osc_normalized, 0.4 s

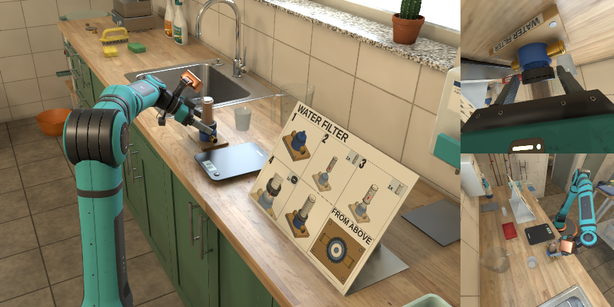R 609 468 62, 72 -38 -58, 47 88 0, 76. Base. Camera -93 -766 771, 47 73 -50, 84 -54 0

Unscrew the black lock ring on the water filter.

[-0.002, -0.008, -0.003, -0.007, -0.004, -0.441, -0.38, 0.000, 0.000, 0.000]
